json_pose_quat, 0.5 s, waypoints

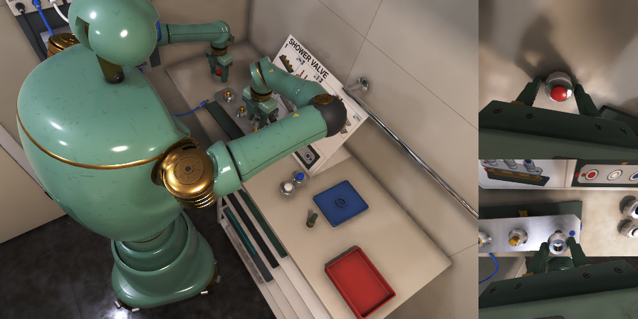R 459 -79 931, 0 0 -100, 0 -100 0, 39. L 599 265 817, 0 0 -100, 0 -100 0, 64. Base. Camera -110 -510 1762, 42 36 -84, 71 -70 6
{"right": {"position": [0.459, -0.079, 0.931], "rotation": [0.002, 1.000, -0.002, -0.001], "gripper": 0.039}, "left": {"position": [0.599, 0.265, 0.817], "rotation": [0.002, -1.000, 0.000, 0.000], "gripper": 0.064}, "base": [0.000, 0.000, 0.000]}

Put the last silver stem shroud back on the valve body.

{"right": {"position": [0.460, -0.081, 0.924], "rotation": [0.001, 1.000, -0.003, 0.000], "gripper": 0.001}, "left": {"position": [0.599, 0.265, 0.818]}}
